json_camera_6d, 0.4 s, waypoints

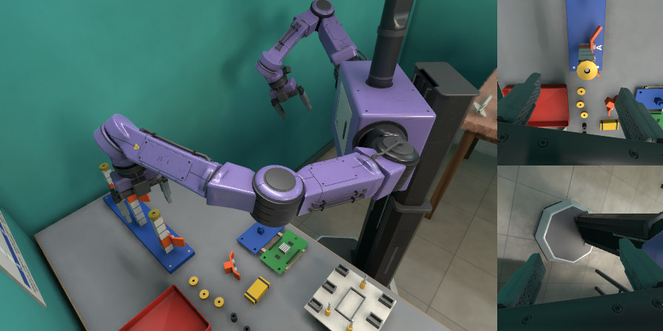R 180 -207 1111, 53 67 52, 81 -24 -53, 94. L -251 102 728, 6 76 64, 83 -40 40, 94. Base. Camera 758, -6 -76 -64
{"right": {"position": [0.180, -0.207, 1.111], "rotation": [0.228, -0.701, 0.676, 0.815, -0.243, -0.526], "gripper": 0.094}, "left": {"position": [-0.251, 0.102, 0.728], "rotation": [-0.560, -0.509, 0.654, 0.827, -0.396, 0.399], "gripper": 0.094}, "base": [0.000, 0.000, 0.000]}

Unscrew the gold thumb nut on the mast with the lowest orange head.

{"right": {"position": [0.179, -0.207, 1.111], "rotation": [0.228, -0.700, 0.676, 0.815, -0.243, -0.526], "gripper": 0.094}, "left": {"position": [-0.252, 0.122, 0.767], "rotation": [-0.559, -0.509, 0.655, 0.827, -0.396, 0.398], "gripper": 0.046}, "base": [0.000, 0.000, 0.000]}
